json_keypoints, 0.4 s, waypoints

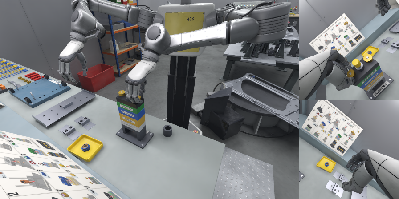R 606 -403 295, 0 0 -100, 97 -26 0, 46, tips 13 19 134, 25 82 135, 6 82 135, -11 82 131. L 630 -116 248, 0 0 -100, -91 41 0, 19, tips 16 -33 133, 24 -71 136, 6 -67 134, -11 -63 131. Base. Camera 1070 82 570, -78 -26 -57, -30 95 -4
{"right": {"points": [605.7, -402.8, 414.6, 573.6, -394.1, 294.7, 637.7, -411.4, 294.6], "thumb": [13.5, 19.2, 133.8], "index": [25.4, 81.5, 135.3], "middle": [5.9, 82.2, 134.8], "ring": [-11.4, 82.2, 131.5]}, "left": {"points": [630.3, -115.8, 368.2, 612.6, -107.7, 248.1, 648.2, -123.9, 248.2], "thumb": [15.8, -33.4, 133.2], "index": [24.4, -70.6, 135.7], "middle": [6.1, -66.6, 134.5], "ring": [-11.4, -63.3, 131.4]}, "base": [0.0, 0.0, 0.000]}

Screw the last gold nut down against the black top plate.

{"right": {"points": [605.2, -403.8, 414.6, 573.2, -395.0, 294.6, 637.2, -412.3, 294.5], "thumb": [13.1, 18.9, 133.6], "middle": [5.9, 82.2, 134.7], "ring": [-11.3, 82.3, 131.5]}, "left": {"points": [628.7, -118.2, 368.5, 609.6, -109.5, 248.5, 647.6, -127.1, 248.5], "thumb": [15.6, -31.4, 133.4], "index": [24.4, -72.5, 135.8], "middle": [6.1, -67.6, 134.5], "ring": [-11.4, -65.4, 131.4]}, "base": [0.0, -0.2, 0.000]}
